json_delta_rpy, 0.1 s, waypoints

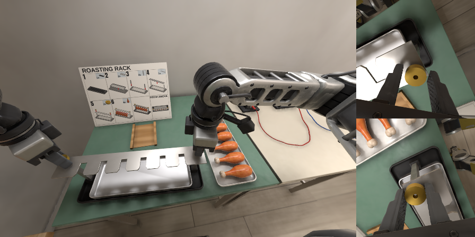R 303 -80 184, 0 0 -100, -98 18 0, 28. L 291 308 185, 0 0 -100, 61 79 0, 37. Base. Head -4 46. Camera 120 -6 501, 69 -5 -72, -7 -100 0

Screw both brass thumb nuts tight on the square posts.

{"right": {"position": {"x": 0.1, "y": 0.4, "z": -0.1}, "grip": 0.18}, "left": {"position": {"x": -0.3, "y": 0.2, "z": -0.2}, "rotation": {"roll": 0.0, "pitch": 0.0, "yaw": 12.2}}, "head": {"pan": 0.6, "tilt": -1.1}}
